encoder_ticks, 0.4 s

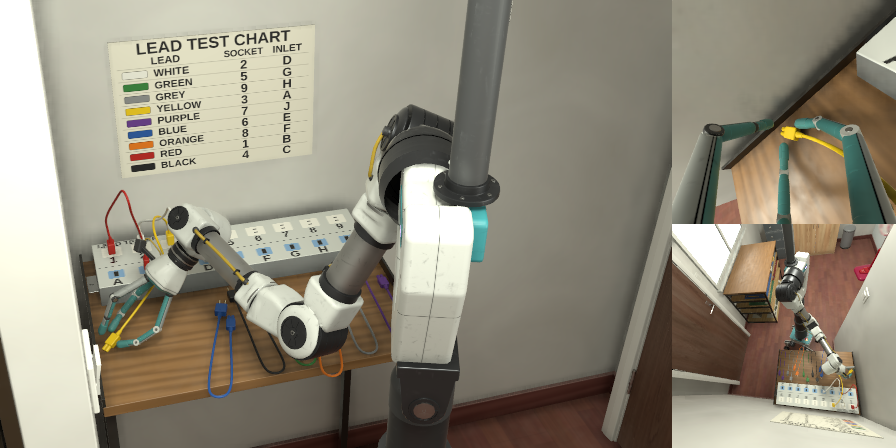R joints 22 -9 44 92 22 -85 100, 600 -361 853, 64 32 -70, -52 -48 -70, 38, tips 0 -25 199, 22 13 200, -22 13 200. Torso joints 518. Base. Camera 118 1087 2116, 2 -83 -56, -100 -5 3
2293,1951,2550,3100,2295,1076,3181,38,0,-25,199,22,13,200,-22,13,200,518,0,0,2048

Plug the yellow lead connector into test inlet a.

2294,1954,2550,3074,2297,1099,3172,38,0,-25,199,22,13,199,-22,13,199,518,0,0,2048
